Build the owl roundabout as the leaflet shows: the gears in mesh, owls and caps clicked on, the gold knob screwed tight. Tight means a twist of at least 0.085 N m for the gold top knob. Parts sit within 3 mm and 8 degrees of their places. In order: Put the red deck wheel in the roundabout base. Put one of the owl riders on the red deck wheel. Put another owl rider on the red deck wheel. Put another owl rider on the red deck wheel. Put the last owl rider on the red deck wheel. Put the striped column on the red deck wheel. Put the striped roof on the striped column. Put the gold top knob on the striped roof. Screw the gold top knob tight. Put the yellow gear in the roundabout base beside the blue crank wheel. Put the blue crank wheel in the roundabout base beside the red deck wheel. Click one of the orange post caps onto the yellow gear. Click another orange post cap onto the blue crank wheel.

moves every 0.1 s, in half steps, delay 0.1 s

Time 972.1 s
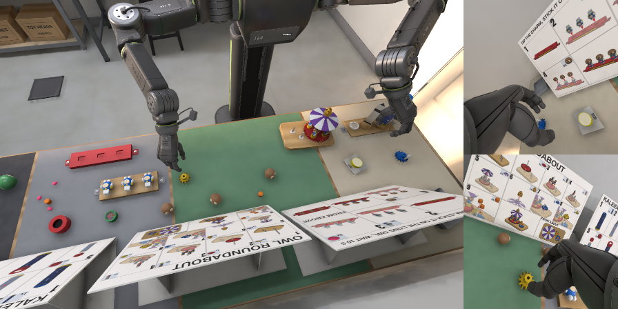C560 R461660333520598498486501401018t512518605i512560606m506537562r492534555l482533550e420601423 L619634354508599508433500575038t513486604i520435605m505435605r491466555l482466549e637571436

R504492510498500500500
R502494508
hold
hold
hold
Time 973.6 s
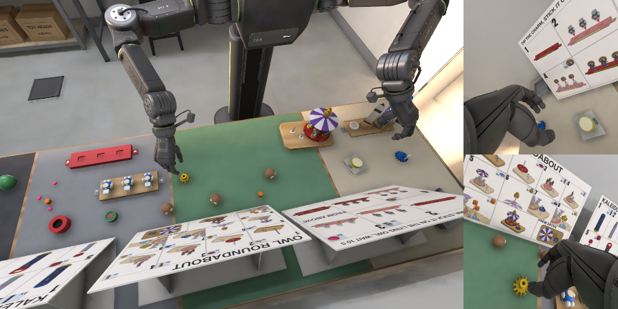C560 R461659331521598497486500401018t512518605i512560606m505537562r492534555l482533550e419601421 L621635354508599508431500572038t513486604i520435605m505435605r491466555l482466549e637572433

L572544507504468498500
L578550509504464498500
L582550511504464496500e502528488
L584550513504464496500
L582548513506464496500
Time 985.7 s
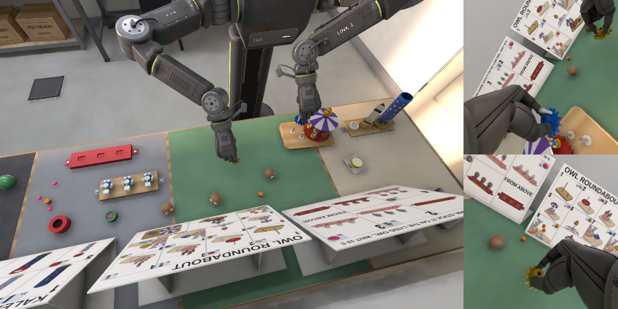C560 R506663343521598502514499401005t513527604i513551606m506538555r492535549l482534544e431600405 L560646374521598502493500600006t513475604i513451605m505462553r491465547l482465543e613566421

R542494513500492500500 L500554536t503485495r500499500
R542492513500492500500 L506554534
R542492513500492500500 L508552530
R542494513500492500500 L510548522
R540494512 L510542516
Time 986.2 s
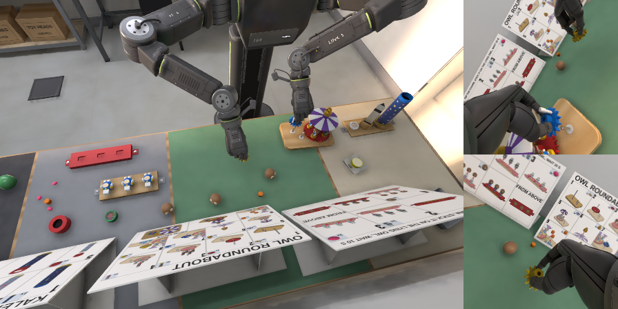C560 R514662346520598503520499402005t513527604i513551606m506538555r492535549l482534544e435599401 L560656380521598501495500600006t514475604i513451605m505462553r491464547l482465543e612571419

R536496512500494500500 L510536510
R530496512 L510528506
R522496510498496500500 L508520506e498508496
hold
R508498504
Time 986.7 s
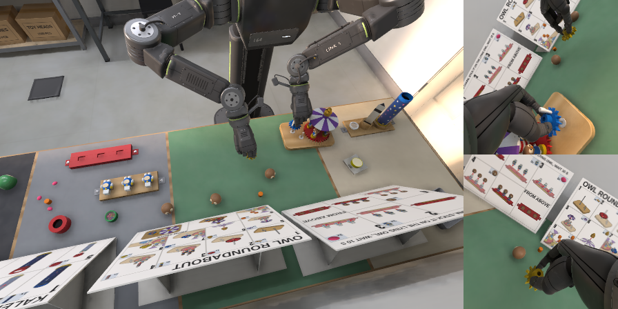C560 R520661347520598504523499403005t513527604i513551606m506538555r492535549l482534544e438598398 L562663381521598501495500600006t514475604i513451605m505462553r491464547l482465543e613576417

L502500502
hold
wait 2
L500498502500502500500
L502500500498508500500t501486496
Rt500507498 L502500496498514500500
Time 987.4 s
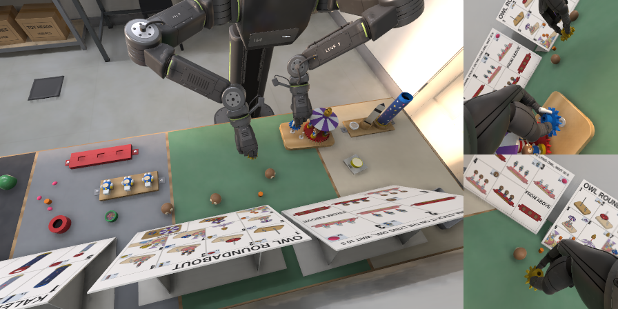C560 R520661347520598503523499403005t513527604i513551606m506538555r492535549l482534544e439598398 L562663381521598501496500600006t514475604i513451605m505462553r491464547l482465543e613575417

L504502496
L502504498498508500500
hold
L500504502
L500504502
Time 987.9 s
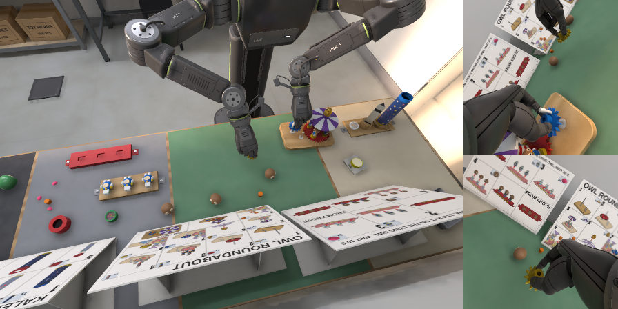C560 R520661347520598503523499403005t513526604i513551606m506538555r492535549l482534544e439598398 L562664380521598499501501600006t513475604i513451605m505462553r491464547l482465543e614576417

L502506502
L502508502
L502510504
L502498502
hold
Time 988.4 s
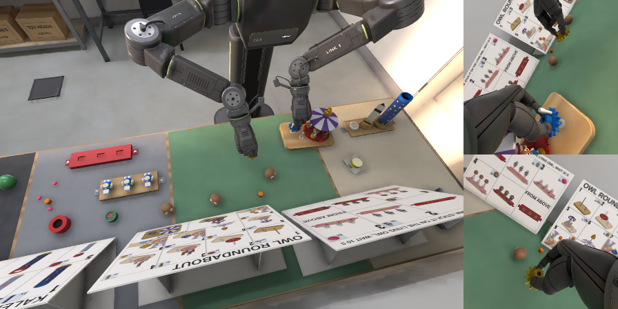C560 R520661348520598503523498403005t513526604i513551606m506538555r492535549l482534544e439598398 L562665380521598498502501600006t513475604i513451605m505462553r491464547l482465543e614577417

hold
hold
hold
hold
hold
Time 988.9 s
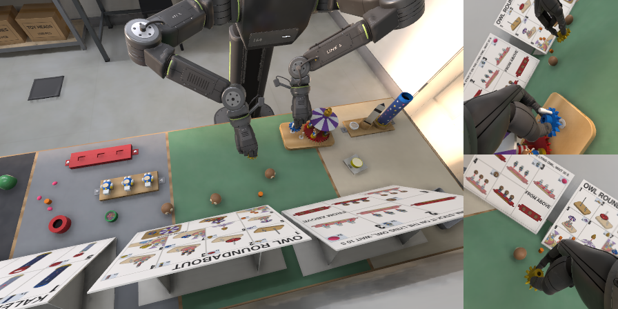C560 R520661347520598503523499403005t513526604i513551606m506538555r492535549l482534544e439598398 L562664380521598498501501600006t513475604i513451605m505462553r491464547l482465543e614577417

L500500504500498498500
L500500504500494496500
L500502504
L500504504
hold
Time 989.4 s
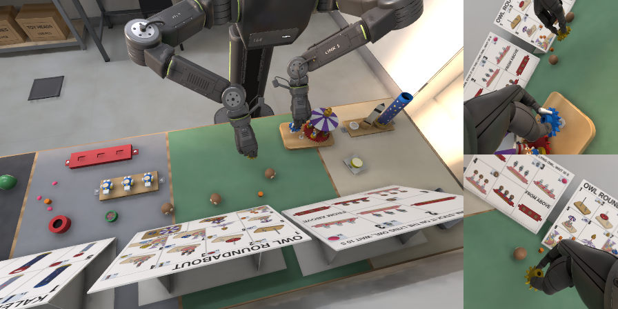C560 R520661347520598503523499403005t513526604i513551606m506538555r492535549l482534544e439598398 L562664380523597499499501600006t513475604i513451605m505462553r491464547l482465543e613577416

L502506502
L502508502
L502510502
L502512502
L502514502
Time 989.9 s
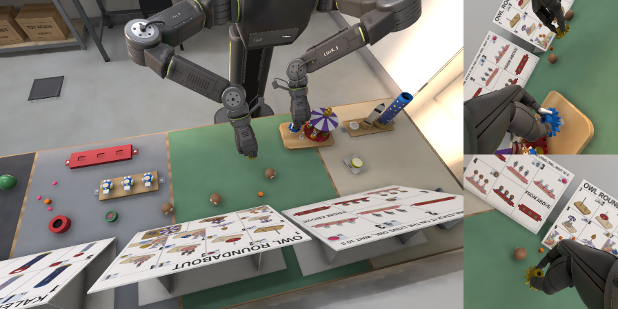C560 R520661347520598503523499403005t513526604i513551606m506538555r492535549l482534544e439598398 L562666380523597499499501600006t513475604i513451605m505462553r491464547l482465543e612578416

L502516502
L502516502
L502516502
L502514502
L502512502
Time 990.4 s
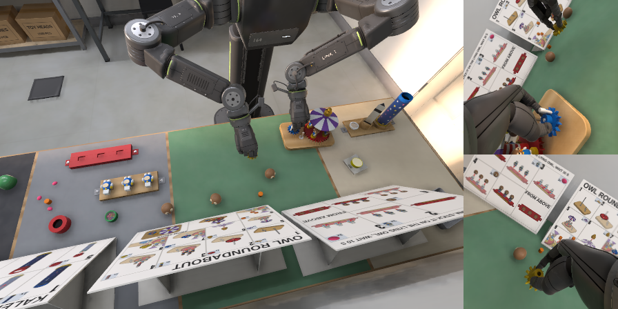C560 R520661347520598503523499403005t513526604i513551606m506538555r492535549l482534544e439598398 L562670380523597499499501600006t513475604i513451605m505462553r491464547l482465543e612581415

L502508502
L500506502
L500506502
hold
hold
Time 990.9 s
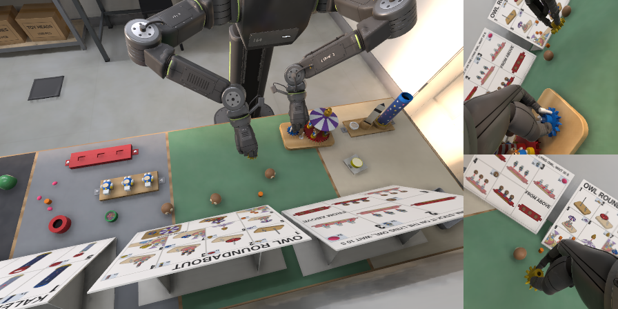C560 R520661347520598503523499403005t513526604i513551606m506538555r492535549l482534544e439598398 L562671380523597499499501600006t513475604i513451605m505462553r491464547l482465543e611582414

L502502502
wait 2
L502500502i502512496
Lt501493498i501506498
Lt500501500i500500499
Li500499500
Lt500502500i500499500
Lt500502500i500498500
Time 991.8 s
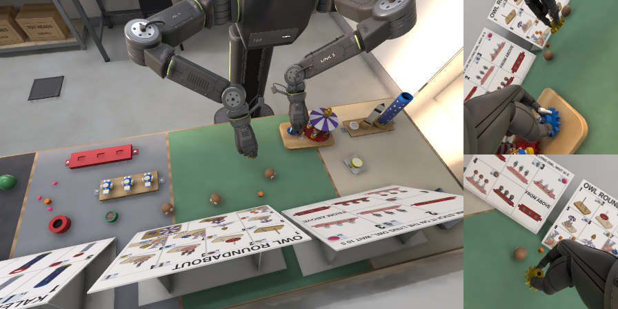C560 R520661347520598503523499403005t513526604i513551606m506538555r492535549l482534544e439598398 L562672380523597499499501600008t513477604i513449605m505462553r491464547l482465543e611582414

Lt500503500i499496500
Lt500505500i499491500m500500502r500500502l500500502
Lt500503500i499490500m500502504r500502505l500502504
Lt500501500i500495500m500501507r500501503l501503504
Li500499500m500500505r500501505l501502504
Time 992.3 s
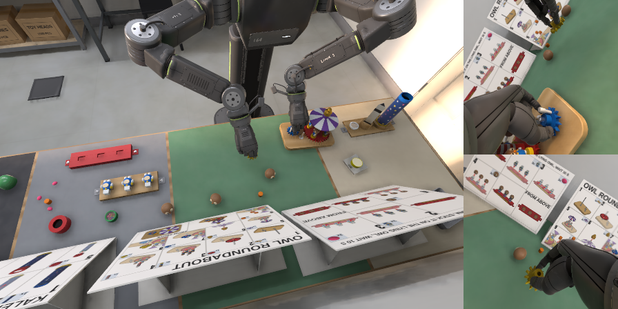C560 R520661347520598503523499403005t513526604i513551606m506538555r492535549l482534544e439598398 L562672380523597499499501600017t513481604i512440605m505463555r491465550l482466546e611582414

L500496502m500500505r500501504l500500502
L502492502i500501500m500500502l500500502
L500482502m500500502
L500472504m500500502r500500501l501500501e500478508
L498462504i500501500e500470510
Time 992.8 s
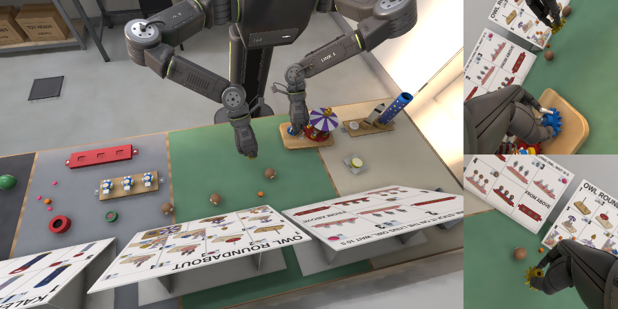C560 R520661347520598503523499403005t513526604i513551606m506538555r492535549l482534544e439598398 L562670380523597499499501600016t513481604i512440605m505463561r491466555l482467549e612582414

L496452506l500500501e502464514
L494440510e504460516
L492430516e502456520
L490422522e506448526
L494418526e510446530
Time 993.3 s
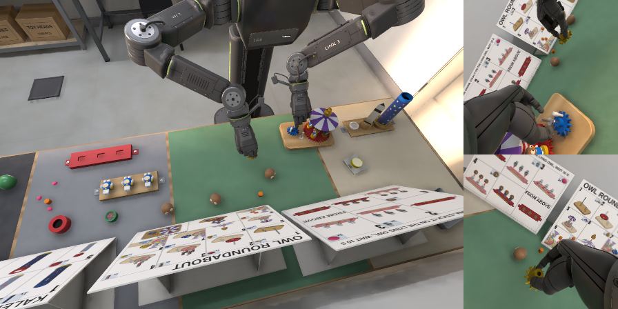C560 R520661347520598503523499403005t513526604i513551606m506538555r492535549l482534544e439598398 L561660382523597499499501600016t513481604i512441605m506463562r491466555l482467550e612575417

L510418528500494502500e517436542
L534424534500486506500e525428554
L556430537500478508500e543434563
L572432539500472510500e561448571
R506498506 L580434539500470512500e565450579
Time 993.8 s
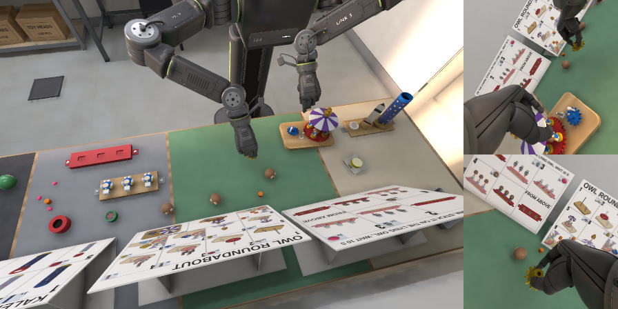C560 R520661347520598503523499403005t513526604i513551606m506538555r492535549l482534544e439598398 L565645387520598500492502600016t513481604i512441605m506463562r491466555l482467550e616562426

R514498508 L584436539500468512500e563448589
R528498516 L590442539500470510500e565458593
R542498523 L596452539500470508500e573478591
R556496531t502508498 L602468535500474508500e583500587
R570496537 L610482529500478506500e585518585
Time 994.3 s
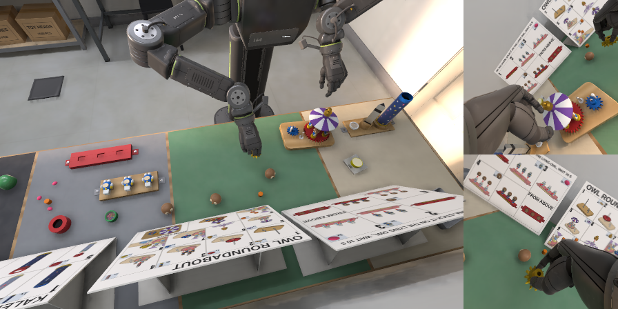C560 R526661350520598503523498403005t513526604i513551606m506538555r492535549l482534544e442598396 L583633395512599503470501596016t513481604i512441605m506463562r491466555l482467550e632553446

R576496539 L614492523500480504500
R578496539 L614496519500480502500
R578496537 L612496517498480502500e583556581
R576494539t500507498l500501500 L612498519498482502500e577562583
R577496541 L606498519498482502500
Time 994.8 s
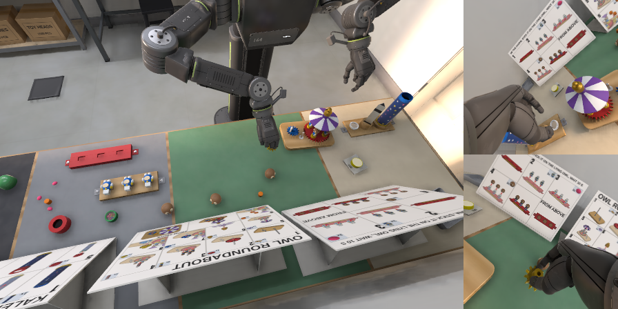C560 R539661357520598503523499403005t514526604i513551606m506538555r492535549l482534544e451598390 L603632399508600503459500591016t513481604i512441605m506463562r491466555l482467550e646559460

R577496543t500508498i501491497 L598500519498484502500
R577498543 L580500517500486502500
R575498541502500500500m500500499r500500499 L562500513500490500500
R570500539i501493498 L542500509500492500500
R562502539
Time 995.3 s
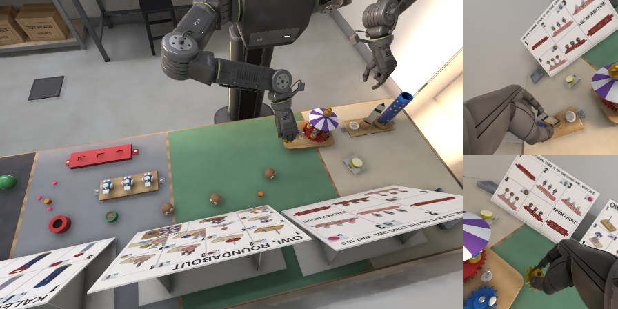C560 R554660365520598504523499403005t513526605i513551605m506538555r492535549l482535544e464599385 L620632402506600503451500587016t513481604i512441605m506463562r491466555l482467550e657570474

R554504537500500500500t501509498i501492498
R546504535t501508498i501493498e562492491
R542506531e558478493
R538506530m500500501e554478495
R534506526e550486497
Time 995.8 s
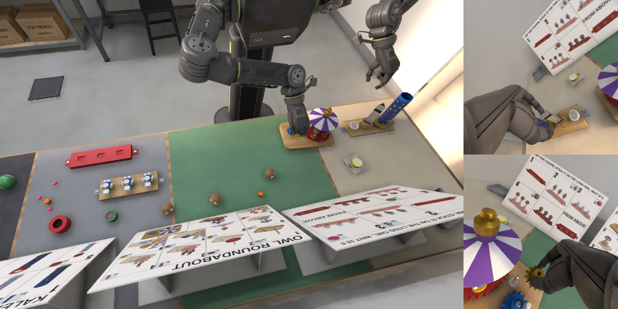C560 R565661371519598504523499403005t513527605i513551606m506538554r492535548l482535544e477598382 L622632402506600503450500586016t513481604i512441605m506463562r491466555l482467550e658573477

R528506520
R522504516
R514504510e522496500
R508502508e516492500
Re512490502
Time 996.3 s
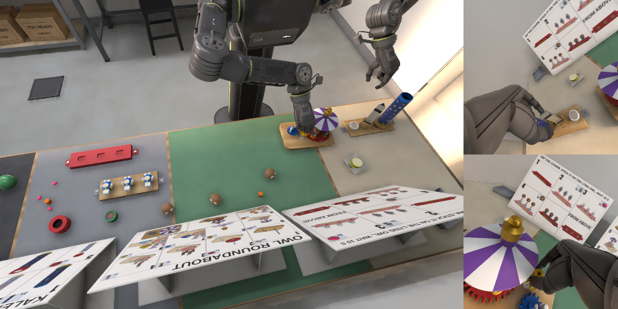C560 R570663375519598504523499403005t513527605i513551606m506538555r492535548l482535544e484597382 L622632402506600503450500586016t513481604i512441605m506463562r491466555l482467550e658573476

Le498496498
hold
hold
hold
hold
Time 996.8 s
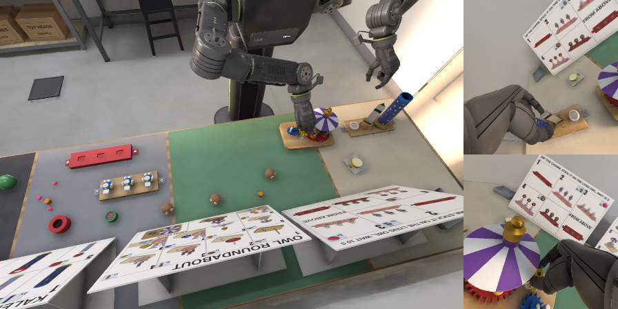C560 R570663375520598504523499403005t513527605i513551606m506538555r492535548l482535544e486595382 L622632402506600503450500586016t513481604i512441605m506463562r491466555l482467550e658572477

hold
hold
R496500500 L496498502
R494500500 L494498500
hold
hold
L498498502
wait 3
R500498502498496502500
R500500502498492502500
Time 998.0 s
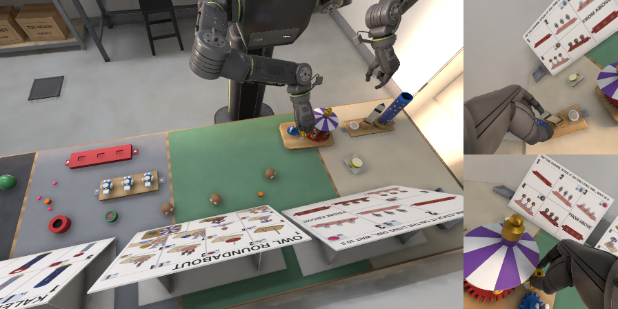C560 R570663375520598504523499403005t513527605i513551606m506538555r492535548l482535544e485595382 L622632402506600503450500586016t513481604i512441605m506463562r491466555l482467550e658572476

R500502504
R498504504
R498504504
R498504502
R498504500
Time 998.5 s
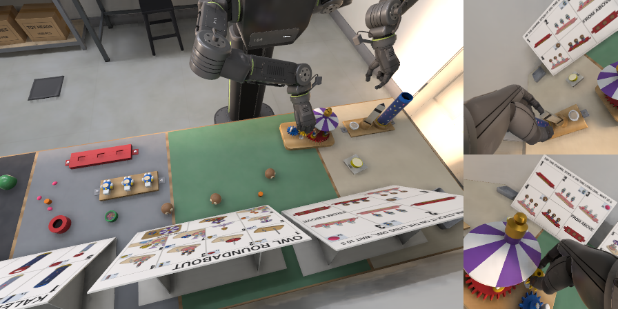C560 R570663375518598504526499404005t513527605i513551606m506538555r492535548l482535544e485595382 L622632402506600503450500586016t513481604i512441605m506463562r491466555l482467550e658572476

R498506500
R498508500498500500500t500507498
R498510500
R498514500
R498514502500500500500
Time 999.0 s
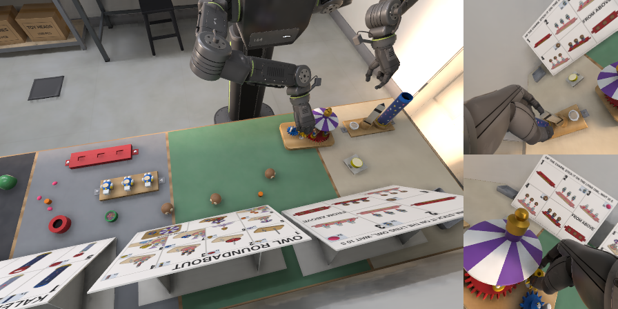C560 R570665375518598503527498404005t513527605i513551606m506538555r492535548l482535544e486596382 L622632402506600503450500586016t513481604i512441605m506463562r491466555l482467550e658572476

R498514502
R498514502
R498512502
R498514502
R498512502
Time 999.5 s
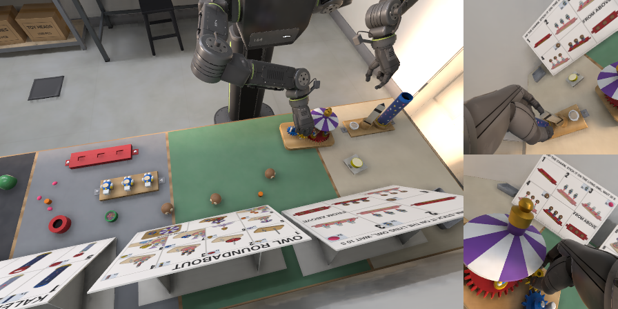C560 R570668375518598503527499404005t513526605i513551606m506538555r492535548l482535544e486598382 L622632402506600503450500586016t513481604i512441605m506463562r491466555l482467550e658572476

R498512502
R498510502
R498510502
R498508500
hold
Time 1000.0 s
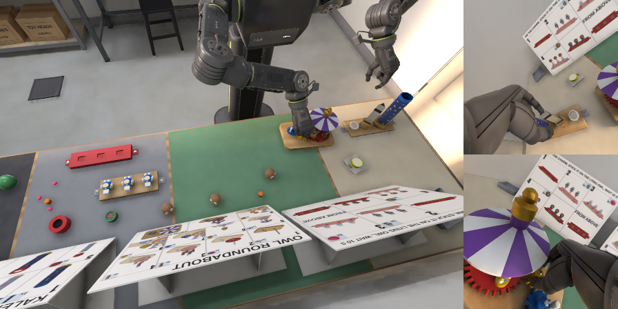C560 R570670375518598503527498404005t513527605i513551606m506538555r492535548l482535544e487599382 L622632402506600503450500586016t513481604i512441605m506463562r491466555l482467550e658572476

R498504500
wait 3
Rt500503499i500496499
Rt500499500i500501500
hold
Rt500498500i500502500
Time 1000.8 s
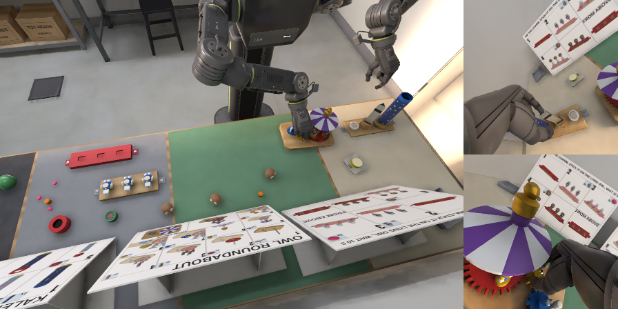C560 R570671375518598503527498404007t512525604i513553606m506538555r492535548l482535544e487600382 L622632402506600503450500586016t513481604i512441605m506463562r491466555l482467550e658572476

Rt500498500i500502500
Rt500496500i500503500
Rt500494500i499506500m500500502r500499502l500500501
Rt500493500i499506499m500501503r500498503l500500502
Ri499506499m500499505r500499505l500498504
Rt500496500m499500503l500499503
R498496502t500501500i500499500r500501503
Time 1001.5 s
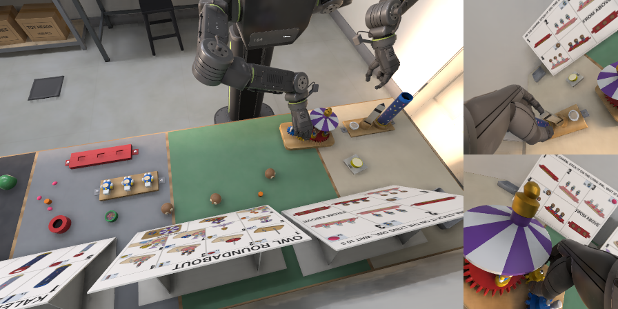C560 R570671375518598503527498404018t512519604i512559605m506538558r492533551l482534546e487600382 L622632402506600503450500586016t513481604i512441605m506463562r491466555l482467550e658572476

R498490500t500503500m500500502r500500502l500500501
R496482500r500500502l501499502
R496476500
R492470498
R486464496m500499501
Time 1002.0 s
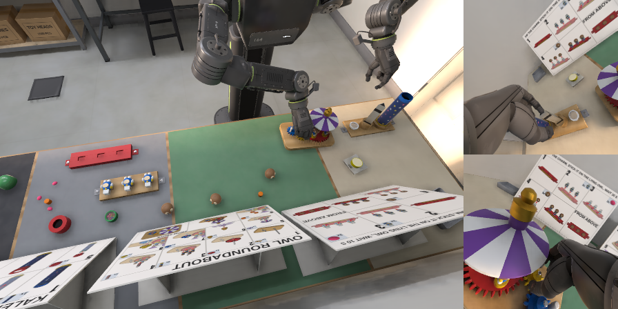C560 R570669374518598503526498404015t512520604i512559605m506537561r492534555l482533550e486599382 L622632402506600503450500586016t513481604i512441605m506463562r491466555l482467550e658572476

R474458488
R460452480
R446454473
R434458469500504500500
R422468467500510500500
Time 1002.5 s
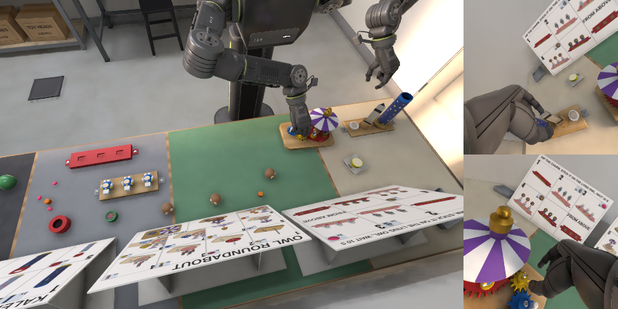C560 R565662372518598503527498404014t512521604i512559605m506536562r492534556l482533550e479594382 L622632402506600503450500586016t513481604i512441605m506463562r491466555l482467550e658572476

R410476467500516502500
R400482469500522502500
R394484469502526502500
R392486469502528502500
R394490467502528502500e420490533
